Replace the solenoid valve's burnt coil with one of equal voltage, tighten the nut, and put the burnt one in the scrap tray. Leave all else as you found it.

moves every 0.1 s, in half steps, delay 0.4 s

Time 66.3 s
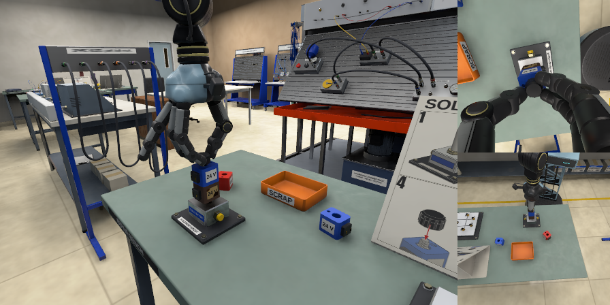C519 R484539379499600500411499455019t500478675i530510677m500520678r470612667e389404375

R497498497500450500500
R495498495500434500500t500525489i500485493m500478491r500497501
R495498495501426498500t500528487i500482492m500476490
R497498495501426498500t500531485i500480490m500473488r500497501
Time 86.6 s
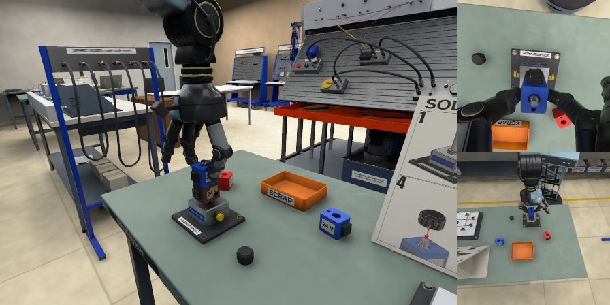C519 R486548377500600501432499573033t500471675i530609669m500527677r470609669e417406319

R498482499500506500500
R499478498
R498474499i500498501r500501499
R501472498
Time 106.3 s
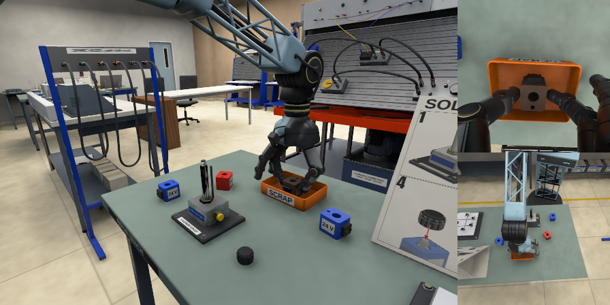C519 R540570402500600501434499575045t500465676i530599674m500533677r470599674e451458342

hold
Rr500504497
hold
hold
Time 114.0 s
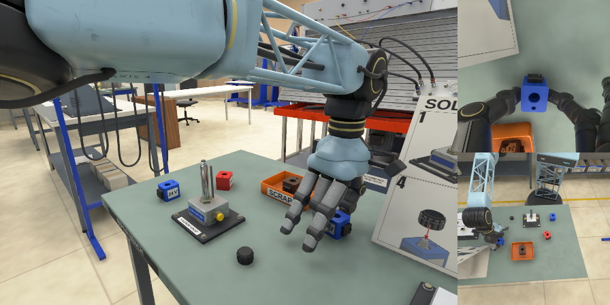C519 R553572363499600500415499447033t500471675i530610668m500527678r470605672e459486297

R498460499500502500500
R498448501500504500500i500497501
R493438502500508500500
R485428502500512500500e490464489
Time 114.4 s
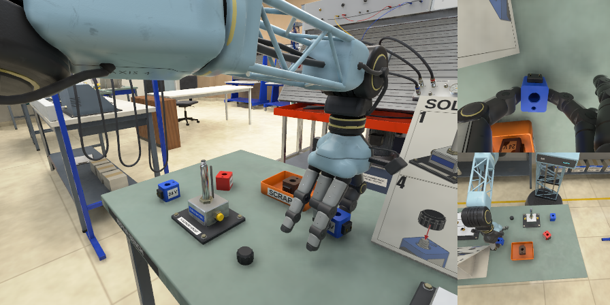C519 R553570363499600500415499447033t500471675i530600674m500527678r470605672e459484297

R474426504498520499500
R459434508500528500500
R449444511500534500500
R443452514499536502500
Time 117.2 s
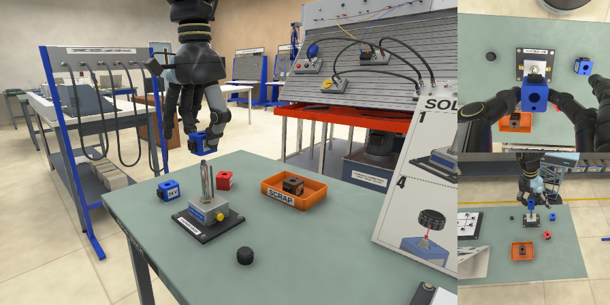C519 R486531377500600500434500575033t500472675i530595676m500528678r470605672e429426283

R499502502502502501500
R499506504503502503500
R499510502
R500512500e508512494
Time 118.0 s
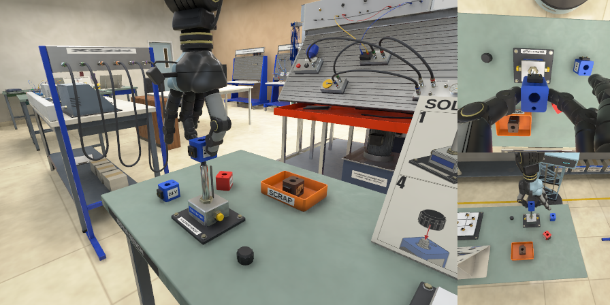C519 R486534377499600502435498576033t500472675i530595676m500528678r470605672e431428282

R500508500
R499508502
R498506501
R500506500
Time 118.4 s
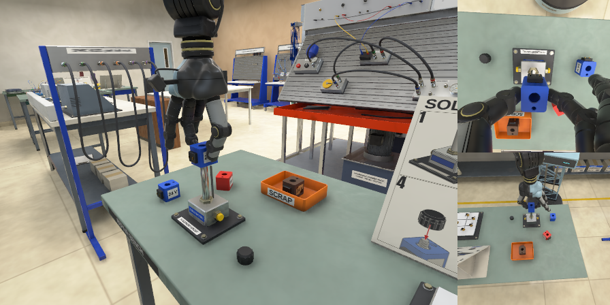C519 R486537377498600502435498576033t500472675i530595676m500528678r470605672e432430282

hold
R500500500
hold
hold
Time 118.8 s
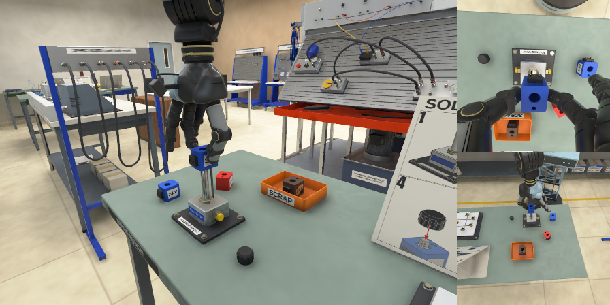C519 R486539377498600502435498576033t500471675i530595676m500527678r470605672e433430282

R500502500
R500504500
R500506500
R500506500
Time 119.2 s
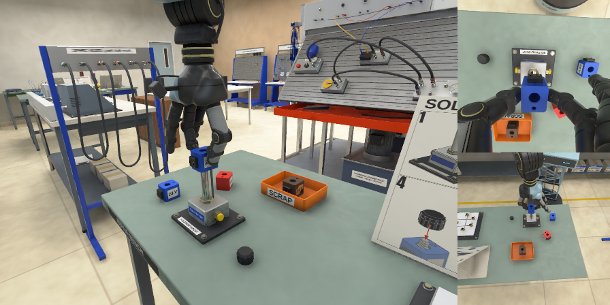C519 R486539377498600502435498576033t500471675i530595676m500527678r470605672e433431282

R500506500
R500504500
R500502500
hold
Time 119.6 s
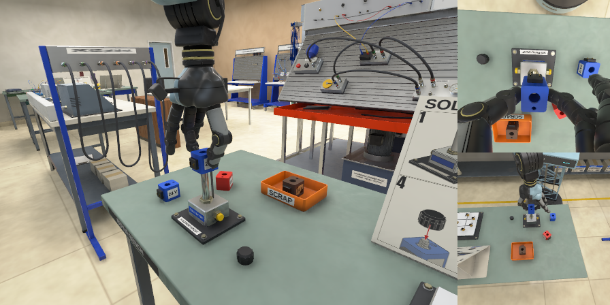C519 R486540377498600502435498576033t500472675i530595676m500528678r470605672e433431283

hold
hold
hold
hold
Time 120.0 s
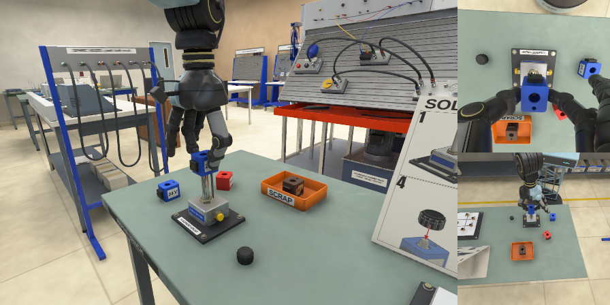C519 R486541377498600502435498576033t500472675i530595676m500528678r470605672e433432283

R499498502
hold
R499498502
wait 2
R499504502
R499510502
R501516502
R501520504
R501524504e511516499
R501528504
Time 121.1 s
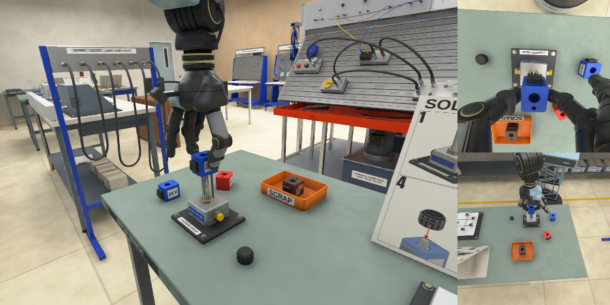C519 R486542377498600502435498576033t500471675i530595676m500527678r470605672e434432283

R501530504
R501528504
R501526504
R501526504
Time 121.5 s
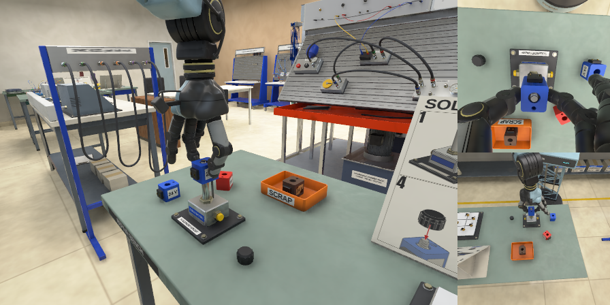C519 R486547377498600502435498576033t500471675i530595676m500527678r470605672e435434283

R501524504
R499520504
R499514504
R499510504
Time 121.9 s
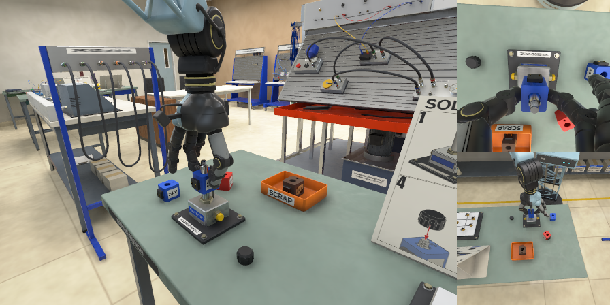C519 R486552377498600502435498576033t500471675i530595676m500527678r470605672e437436284

R499506504
hold
hold
hold
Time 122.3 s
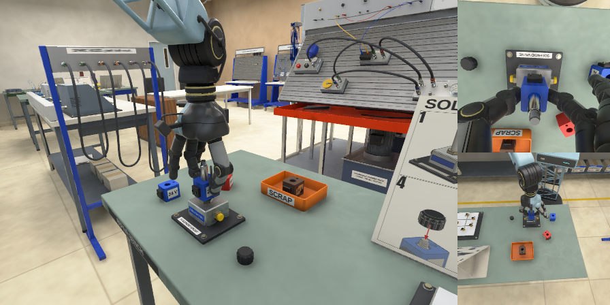C519 R486556377498600502435498576033t500471675i530595676m500527678r470605672e438438284

R499504502
R499506502
R499508502e505510495
R500506500
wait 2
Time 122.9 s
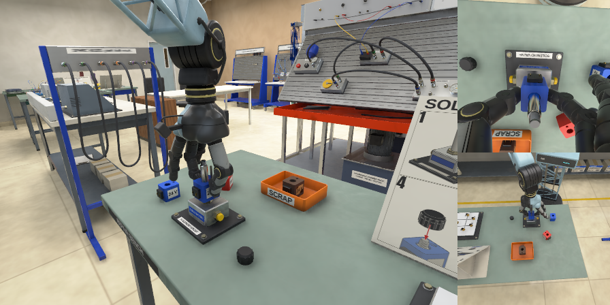C519 R486557377499600502435498576033t500471675i530595676m500527678r470605672e439438284

R500502500
Rt500523492m500463484r500502499
R501500498t500508498m500486496r500501500
Rt500499500m500500501
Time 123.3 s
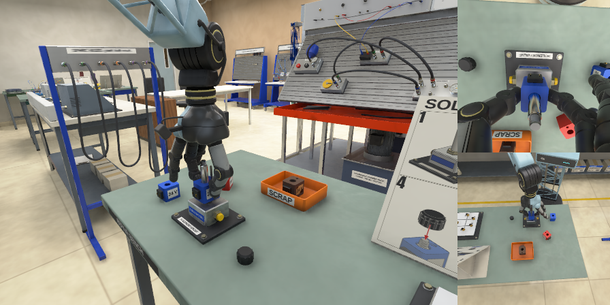C519 R486557377499600502435498576033t500472675i530595676m500527678r470605672e439439284

Rm500501500
Rt500499500
hold
Rt500497500i500502499m500502500r500502499
Rt500492500i500511494m500506500r500508495
Rt500489500i500517491m500510499r500512492
Rt500492500i500517490m500507499r500509493
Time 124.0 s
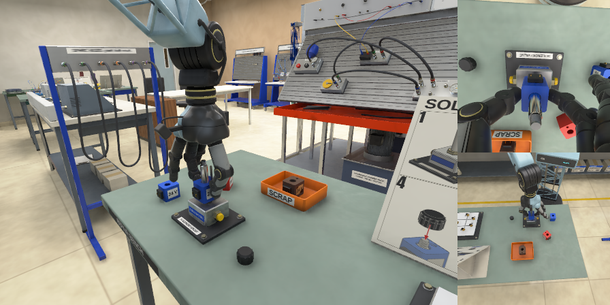C519 R486557377498600502435498576038t500469675i530595676m500531678r470605672e439439283

R499500502i500515490m500503500r500506495
Ri500513490r500510492
Ri500511492r500509492
hold
Rr500502498
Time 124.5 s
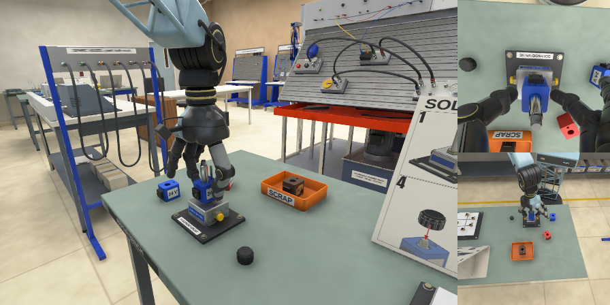C519 R486557377498600502435498576054t500461675i530610668m500538678r470614666e439439283

Ri500501499r500505496
Rr500505496
R500498500t500499500m500501500
R499492502499500498500
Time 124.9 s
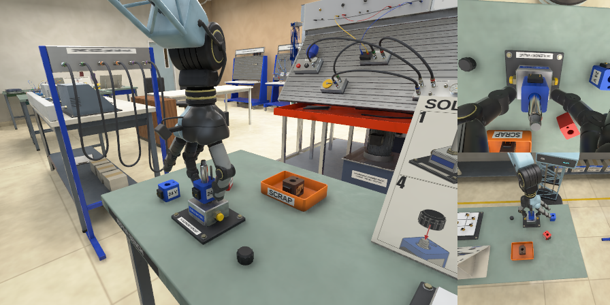C519 R486558377498600502435498576056t500459675i530624658m500539678r470621660e439439283

R499482502
R499470502
R500460500
R500448500
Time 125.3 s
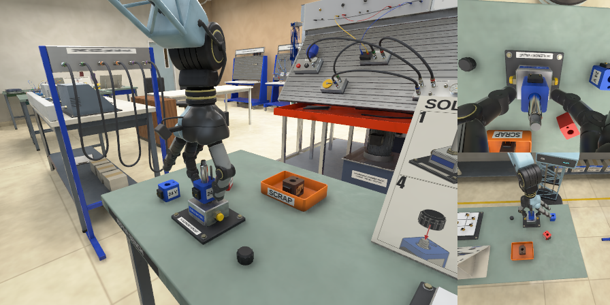C519 R486558377498600502435498576056t500459675i530624657m500539678r470624657e439439284

R498436499498500499500e479474494
R496424499
R493420502
R478434521
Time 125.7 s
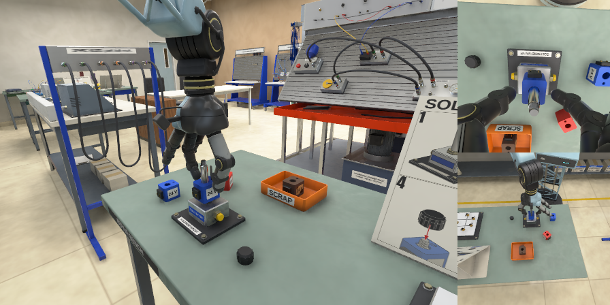C519 R486553377500600501435499576057t500459675i530625657m500539678r470623658e437435284

R461458537499498502500e487476517
R447482550e495484526
R442494553e498486531
R439500558e500486537
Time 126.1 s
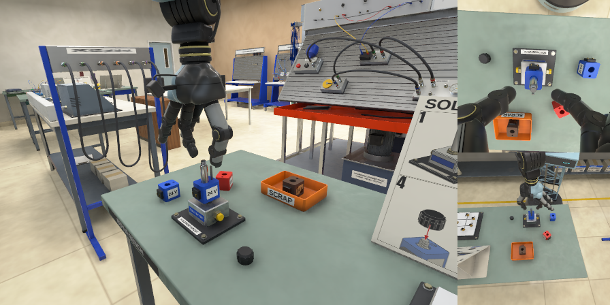C519 R485537377500600501435500576057t500459675i530625657m500539678r470623658e431428283

R438502562e502488540
R438504562e503490542
R439506560e503492542
R447520552e508500541
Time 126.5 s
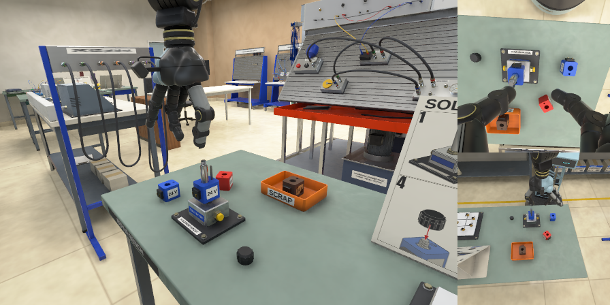C519 R475531387500600501434499575057t500459675i530625657m500539678r470623658e429424288

R457542545e516510540
R476564527e525524529
R492578508e530532518
R499578498e528534512
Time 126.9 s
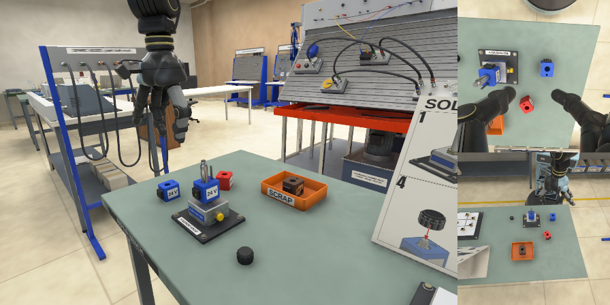C519 R463532400500600500434500575057t500459675i530625657m500539678r470623658e429421297

R500568500e524530511
R499556502e520524511
R499546502e516520508
R501534498e513516506
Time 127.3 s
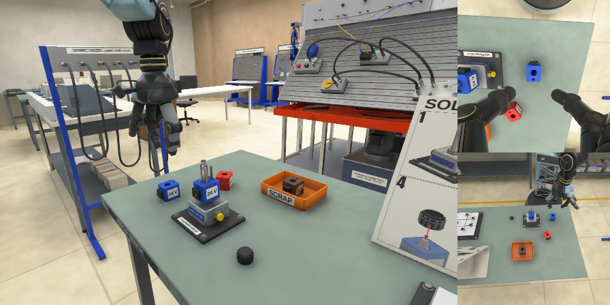C519 R457544406499600500434500575057t500459675i530625657m500539678r470623658e434425304

R498524499
R500514500
hold
R501498498
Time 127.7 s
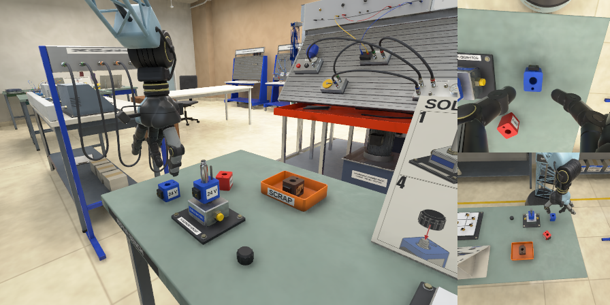C519 R457557406499600500434499575057t500459675i530625657m500539678r470623658e439431307

hold
hold
hold
R500508500m500499500
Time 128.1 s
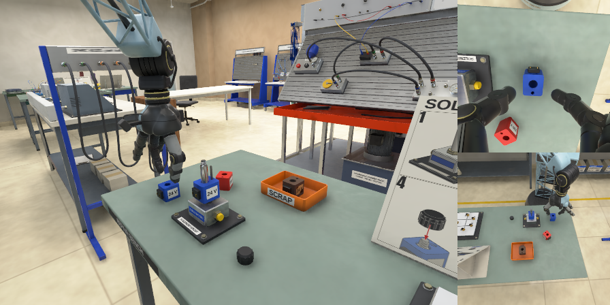C519 R457560406499600501434499575057t500459675i530625657m500539678r470623658e440433308

R499516498t500504500i500498502m500493499r500500499
R499526498t500501500i500499500m500499500r500501499
R499532498t500503500i500499501m500495499
R499536498t500500501i500501499m500502500r500505496
R499536498
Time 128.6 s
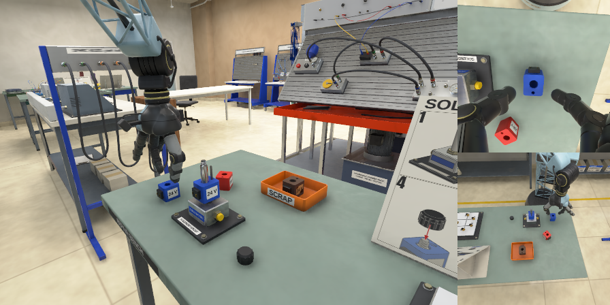C519 R457560406499600501434499575057t500459675i530625657m500539678r470623658e440433308

R498528499m500502501r500502498e512518503
R500518500
R500508500
hold
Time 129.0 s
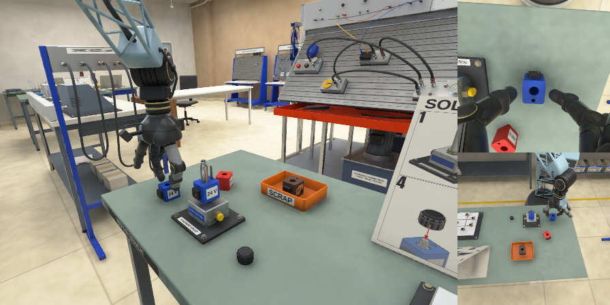C519 R456567405499600500434499575051t500461676i530624657m500535677r470622659e442435309

hold
Rt500503500m500498500
Rt500506500m500495500
Rm500495500
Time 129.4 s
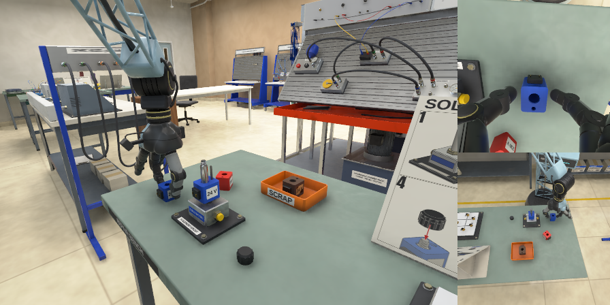C519 R456571405499600500434499575054t500460676i530624657m500537678r470624657e444438310

Rt500506500m500495500
Rt500506500m500495500
Rt500506500m500495500
Rt500506500m500495500
Rt500502499m500499499
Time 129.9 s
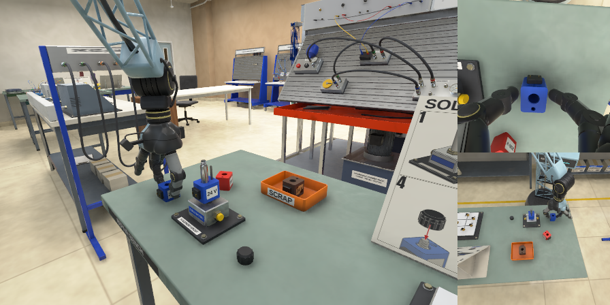C519 R456571405499600501434499575046t500464676i530624657m500534678r470624657e444438310

Rt500513496i500497503m500482494r500497502
Rt500524491i500493506m500464485r500493506
Rt500533486m500452476r500493506
Ri500492506r500492506
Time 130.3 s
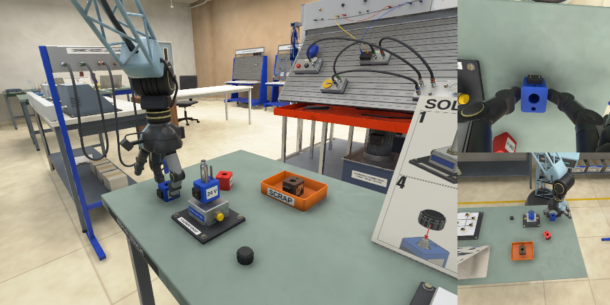C519 R456571405499600501434499575037t500469677i530624657m500530679r470624657e444438310

Rt500532486i500492506r500492506
Ri500492506r500492506
Ri500492505r500492505
Ri500492505m500453476r500492505
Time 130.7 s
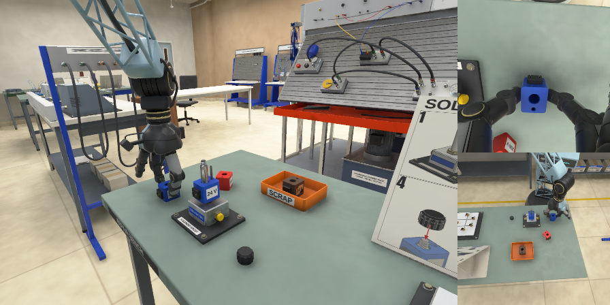C519 R456571405499600501434499575033t500471676i530618662m500528678r470618663e444438310

Ri500492505r500492505
Ri500492505r500492505
R501498498
hold
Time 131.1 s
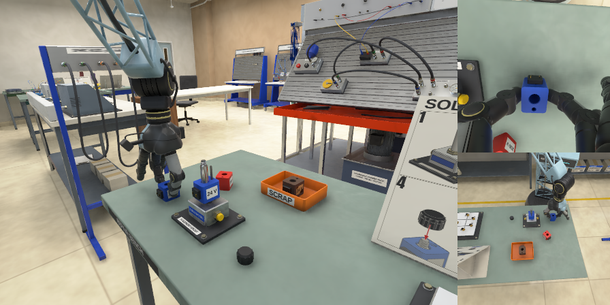C519 R456571405499600501434499575033t500472676i530610668m500528678r470610669e444438310

hold
hold
R500490500
R500482500
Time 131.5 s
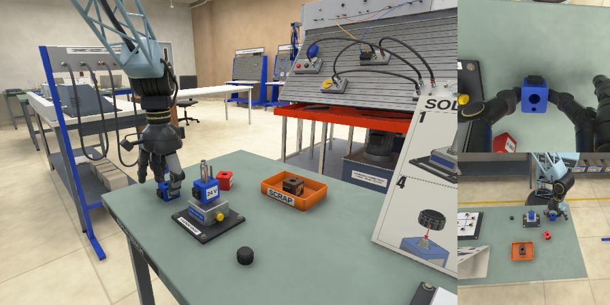C519 R456571405499600501434499575033t500472676i530600674m500528678r470600675e444438310

R500472500
R500462500
R502450501
R500440500e481474485
R500430500e478472482
